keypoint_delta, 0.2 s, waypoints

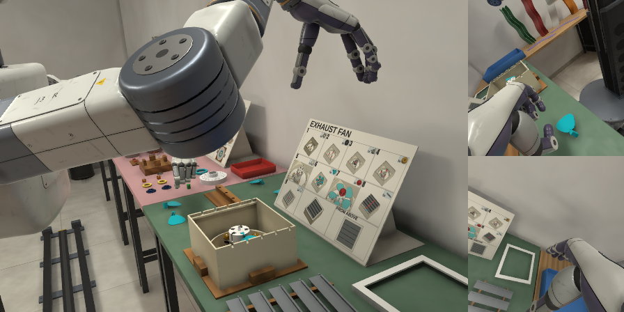R 153 86 677, 0 100 0, 98 0 17, 96, tips 15 -12 123, 21 106 124, 4 106 125, -13 107 122, -28 104 102. L -214 453 1173, -12 96 -26, -16 24 96, 13, tips 17 -27 107, 17 -67 108, 6 -44 74, -10 -40 66, -21 -39 60. Base. Camera 1346, -2 29 96, 100 8 0

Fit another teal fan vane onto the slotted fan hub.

R500500500t500500500 L438531585512494465526492480t499500500i500500500m500500499r500499499l500500498 B500500500
